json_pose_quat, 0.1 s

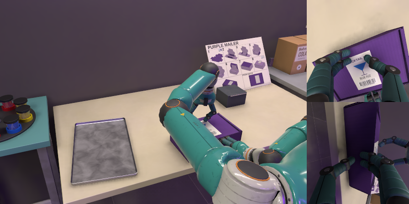R 480 -1 49, 90 15 -41, 40 7 91, 11, tips 0 -15 144, 12 13 145, -12 13 145. L 634 2 97, 15 -1 -99, -36 -93 -5, 30, tips 0 23 144, 12 -25 146, -12 -23 145. Base. Camera -204 536 713, 82 -31 -48, -36 -93 -1
{"right": {"position": [0.480, -0.001, 0.049], "rotation": [0.352, 0.544, 0.639, 0.414], "gripper": 0.011, "thumb": [0.000, -0.015, 0.144], "index": [0.012, 0.013, 0.145], "middle": [-0.012, 0.013, 0.145]}, "left": {"position": [0.634, 0.002, 0.097], "rotation": [0.010, -0.979, 0.186, -0.077], "gripper": 0.030, "thumb": [0.000, 0.023, 0.144], "index": [0.012, -0.025, 0.146], "middle": [-0.012, -0.023, 0.145]}, "base": [0.000, 0.000, 0.000]}

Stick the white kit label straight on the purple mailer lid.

{"right": {"gripper": 0.016, "thumb": [0.000, -0.017, 0.146], "index": [0.012, 0.016, 0.147], "middle": [-0.012, 0.017, 0.147]}, "left": {"position": [0.616, 0.002, 0.092], "rotation": [0.010, -0.980, 0.186, -0.074], "gripper": 0.034, "thumb": [0.000, 0.026, 0.145], "index": [0.012, -0.026, 0.146], "middle": [-0.012, -0.025, 0.146]}}
